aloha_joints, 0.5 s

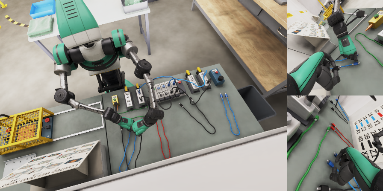R joints 88 10 -84 70 72 -49 -16, 609 111 19, 25 -8 -97, 31 95 1, 7, tips 17 30 105, 18 61 106, 7 44 73, -10 40 65, -21 39 59. L joints 98 21 -62 30 101 -90 -84, 679 185 150, 14 0 -99, 4 100 0, 3, tips 18 -34 106, 19 -58 107, 7 -45 63, -10 -43 56, -22 -42 51. Torso joints 196. Base. Camera 888 234 992, -46 3 -89, 25 96 -9
[1.718, 0.360, -1.078, 0.527, 1.762, -1.576, -1.472, 0.03, 0.018, -0.034, 0.106, 0.019, -0.058, 0.107, 0.007, -0.045, 0.063, -0.010, -0.043, 0.056, -0.022, -0.042, 0.051, 1.528, 0.180, -1.473, 1.217, 1.253, -0.855, -0.276, 0.07, 0.017, 0.030, 0.105, 0.018, 0.061, 0.106, 0.007, 0.044, 0.073, -0.010, 0.040, 0.065, -0.021, 0.039, 0.059, 0.196, 0.000, 0.000, 0.000]

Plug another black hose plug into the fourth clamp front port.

[1.718, 0.361, -1.078, 0.529, 1.762, -1.575, -1.471, 0.00, 0.019, -0.039, 0.104, 0.020, -0.051, 0.103, 0.007, -0.045, 0.063, -0.011, -0.043, 0.056, -0.021, -0.042, 0.050, 1.531, 0.175, -1.479, 1.216, 1.235, -0.858, -0.249, 0.12, 0.017, 0.028, 0.106, 0.017, 0.065, 0.107, 0.006, 0.044, 0.074, -0.010, 0.040, 0.066, -0.021, 0.039, 0.060, 0.196, 0.000, 0.000, 0.000]
